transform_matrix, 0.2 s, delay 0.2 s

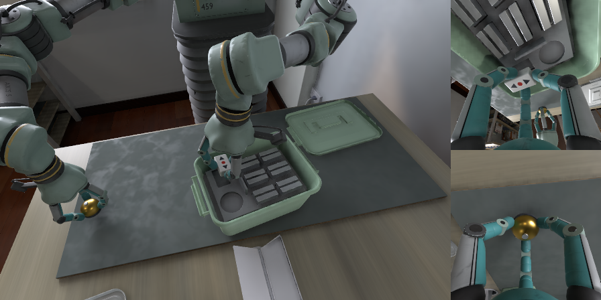R 576 -415 51, 0 0 -100, -86 52 0, 41, tips 0 -30 146, 24 14 146, -24 14 146. L 584 -59 150, -2 -15 -99, 97 22 -6, 30, tips 0 20 147, 21 -12 148, -20 -12 147. Base. Camera 877 -65 554, -64 2 -76, 12 99 -7
right matrix: -0.516 -0.857 -0.001 0.576 -0.857 0.516 -0.002 -0.415 0.002 0.000 -1.000 0.051; gripper: 0.041; thumb: 0.000 -0.030 0.146; index: 0.024 0.014 0.146; middle: -0.024 0.014 0.146
left matrix: -0.228 0.973 -0.022 0.584 0.963 0.222 -0.154 -0.059 -0.146 -0.056 -0.988 0.150; gripper: 0.030; thumb: 0.000 0.020 0.147; index: 0.021 -0.012 0.148; middle: -0.020 -0.012 0.147
base: 0.000 0.000 0.000

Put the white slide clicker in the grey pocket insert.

right matrix: -0.516 -0.856 -0.001 0.576 -0.856 0.516 -0.002 -0.414 0.002 0.000 -1.000 0.055; gripper: 0.026; thumb: 0.000 -0.015 0.141; index: 0.007 0.002 0.138; middle: -0.006 0.004 0.137
left matrix: -0.226 0.974 -0.018 0.584 0.962 0.220 -0.162 -0.064 -0.154 -0.054 -0.987 0.126; gripper: 0.015; thumb: 0.000 0.016 0.146; index: 0.012 -0.009 0.145; middle: -0.012 -0.010 0.144
base: 0.000 0.000 -0.001
